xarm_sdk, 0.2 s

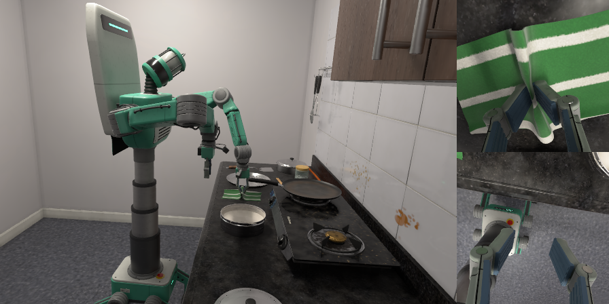R 356 -143 180, 0 0 -100, -1 -100 0, 41. L 521 69 27, 5 0 -100, -100 1 -5, 4. Base. Camera 535 -1476 612, -6 97 -23, 100 8 5
right.set_servo_cartesian([355.9, -143.5, 180.0, 179.7, -0.1, -0.4])
right.set_gripper_position(298)
left.set_servo_cartesian([520.5, 69.1, 27.4, -177.0, 0.1, -90.8])
left.set_gripper_position(33)
base.move(0.0, 0.0, 0.0)

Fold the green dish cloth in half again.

right.set_servo_cartesian([354.9, -143.8, 180.3, 179.8, -0.1, -0.4])
left.set_servo_cartesian([531.8, 68.5, 57.9, -172.0, -0.1, -90.8])
left.set_gripper_position(0)
base.move(0.1, -0.1, 0.0)
